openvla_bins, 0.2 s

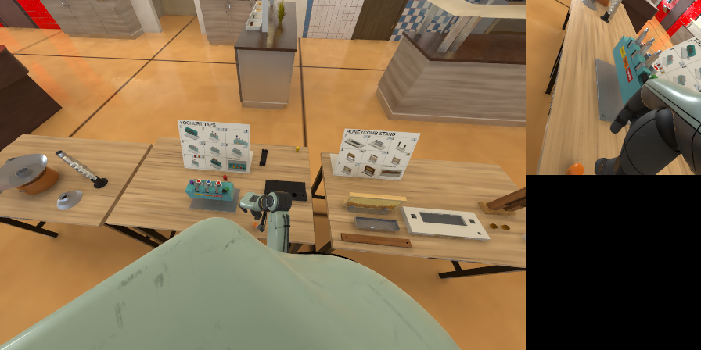R -56 182 825, 0 58 82, -83 -46 32, 26, tips 20 25 149, 20 87 150, 8 52 88, -13 49 79. Base. Head 53 55. Camera 902, 0 -57 -82

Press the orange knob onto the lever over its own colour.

137 151 143 129 115 111 57 128 128 128 128 128 128 128 128 128 128 128 128 128 128 128 128 128
